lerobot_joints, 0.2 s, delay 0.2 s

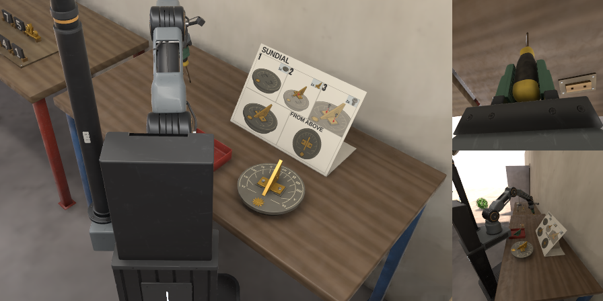R joints -4 51 66 -13 51 62, 683 11 1024, 22 -16 -96, -76 -64 -7, 29. Torso joints 595. Base. Camera -906 -109 1982, 74 -3 -67, -1 -100 3
{"j1.pos": -4.0, "j2.pos": 51.4, "j3.pos": 65.9, "j4.pos": -13.0, "j5.pos": 51.0, "j6.pos": 61.6, "grip.pos": 31, "t1.pos": 595.2, "forward.pos": 0.0, "left.pos": 0.0, "turn_left.pos": 0.0}

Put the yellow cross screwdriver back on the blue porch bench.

{"j1.pos": -7.0, "j2.pos": 55.6, "j3.pos": 65.9, "j4.pos": -14.6, "j5.pos": 47.2, "j6.pos": 50.3, "grip.pos": 0, "t1.pos": 595.2, "forward.pos": 0.0, "left.pos": 0.0, "turn_left.pos": 0.0}
